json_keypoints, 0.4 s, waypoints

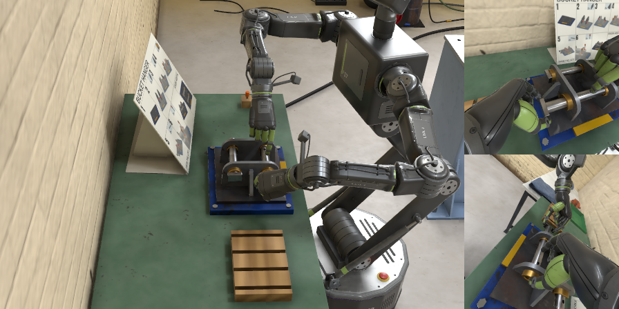R 441 153 964, 0 2 -100, 23 97 2, 41, tips 15 8 125, 15 85 126, 6 44 74, -10 40 66, -22 39 60. L 485 314 938, -20 -54 -82, -97 25 7, 23, tips 14 -21 124, 14 -71 125, 7 -45 62, -10 -43 56, -22 -42 51. Base. Camera 1008 1538 2072, -25 -75 -61, -96 29 3
{"right": {"points": [440.8, 151.1, 1084.2, 433.5, 123.6, 963.7, 447.8, 182.8, 964.7], "thumb": [15.1, 8.2, 125.0], "index": [15.1, 84.7, 125.6], "middle": [6.1, 43.5, 74.2], "ring": [-10.0, 39.9, 65.9], "little": [-21.5, 39.1, 59.6]}, "left": {"points": [508.8, 379.1, 1036.2, 464.2, 319.2, 939.9, 505.5, 308.7, 936.8], "thumb": [13.9, -20.6, 124.2], "index": [14.3, -71.2, 125.2], "middle": [6.5, -45.4, 62.4], "ring": [-10.0, -43.1, 55.9], "little": [-21.9, -41.8, 50.6]}, "base": [0.0, 0.0, 0.000]}

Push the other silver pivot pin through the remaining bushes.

{"right": {"points": [440.7, 151.0, 1084.3, 433.5, 123.6, 963.8, 447.7, 182.6, 964.8], "thumb": [15.0, 8.6, 124.5], "index": [15.0, 84.7, 125.6], "middle": [6.3, 43.5, 74.3], "ring": [-10.1, 39.9, 66.0], "little": [-21.0, 39.1, 59.1]}, "left": {"points": [505.6, 368.1, 1035.8, 468.1, 306.2, 939.0, 494.9, 299.4, 936.9], "thumb": [19.6, -50.6, 115.2], "index": [19.2, -41.6, 115.2], "middle": [6.6, -44.6, 62.9], "ring": [-10.1, -43.4, 55.7], "little": [-21.4, -41.4, 50.9]}, "base": [0.0, 0.1, 0.000]}
